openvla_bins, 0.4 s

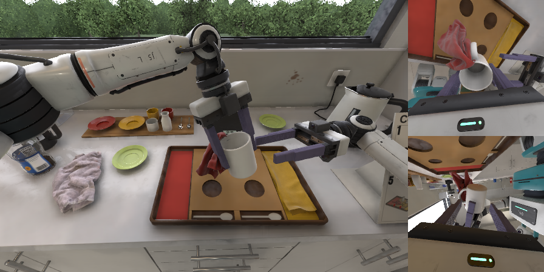R 169 32 418, -98 20 -9, 16 39 -90, 85. L 88 46 409, 36 84 40, 83 -48 27, 78. Base. Head -3 39. Camera 466, 0 -78 -63

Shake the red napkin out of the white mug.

128 130 129 130 129 127 170 126 126 128 128 114 123 136 128 128 128 128 128
